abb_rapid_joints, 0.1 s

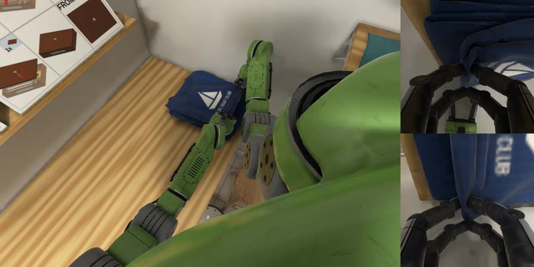R joints 39 23 17 61 150 105 76, 532 -549 903, 22 -12 -97, 84 54 13, 2, tips 19 -11 146, 18 7 144, -18 6 144, -18 -5 143. L joints -61 14 15 64 158 53 82, 415 -361 909, 44 -61 -66, 83 55 6, 1, tips 19 9 145, 18 -8 145, -18 -6 144, -18 5 144. Torso joints 799. Base. Camera 89 -36 1626, 40 -24 -89, -51 -86 0
T_ROB_R: MoveAbsJ [39.1,23.2,16.6,61.4,149.6,105.0,76.1], vmax, fine, tool0;
T_ROB_R: g_MoveTo 1.5;
T_ROB_R: Set_thumb [18.8,-10.9,146.1];
T_ROB_R: Set_index [18.4,6.6,144.1];
T_ROB_R: Set_middle [-18.4,5.9,143.7];
T_ROB_R: Set_ring [-18.4,-4.5,143.3];
T_ROB_L: MoveAbsJ [-61.3,14.0,15.4,64.2,158.2,52.7,82.3], vmax, fine, tool0;
T_ROB_L: g_MoveTo 0.9;
T_ROB_L: Set_thumb [18.6,9.1,145.2];
T_ROB_L: Set_index [18.4,-7.8,145.0];
T_ROB_L: Set_middle [-18.4,-5.6,144.0];
T_ROB_L: Set_ring [-18.4,4.8,144.1];
Set_torso [799.2];
Set_base [0.0,0.0,0.0];

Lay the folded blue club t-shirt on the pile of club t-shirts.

T_ROB_R: MoveAbsJ [40.1,22.9,15.7,61.0,150.4,102.9,76.1], vmax, fine, tool0;
T_ROB_R: g_MoveTo 0.0;
T_ROB_R: Set_thumb [18.7,4.9,138.6];
T_ROB_R: Set_index [18.4,-12.6,134.2];
T_ROB_R: Set_middle [-18.4,-11.1,134.7];
T_ROB_R: Set_ring [-18.4,12.4,134.4];
T_ROB_L: MoveAbsJ [-62.4,14.7,14.0,62.8,158.0,49.7,84.7], vmax, fine, tool0;
T_ROB_L: g_MoveTo 0.0;
T_ROB_L: Set_thumb [18.6,-4.7,138.4];
T_ROB_L: Set_index [18.4,12.5,134.4];
T_ROB_L: Set_middle [-18.4,13.4,134.0];
T_ROB_L: Set_ring [-18.4,-14.1,134.1];
